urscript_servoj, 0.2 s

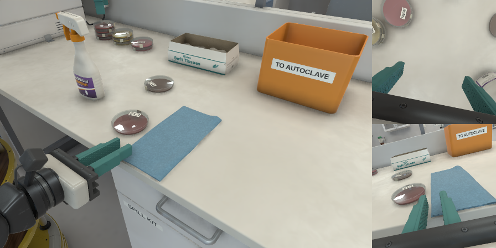R joints 59 57 38 111 -96 -42 13, 679 -200 927, 70 69 -18, 71 -71 0, 24. L joints 8 27 -2 78 -9 74 -8, 633 290 1098, 0 0 -100, 0 -100 0, 110. Camera 750 -605 1286, 13 78 -61, 99 -17 -1
servoj([1.0341, 0.9912, 0.6607, 1.9318, -1.6768, -0.7314, 0.2309]) # right
rq_move(199) # right
servoj([0.1440, 0.4640, -0.0318, 1.3587, -0.1486, 1.2926, -0.1333]) # left
rq_move(0) # left

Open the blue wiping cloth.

servoj([1.0299, 1.0149, 0.6503, 1.9221, -1.6780, -0.7337, 0.2150]) # right
rq_move(206) # right
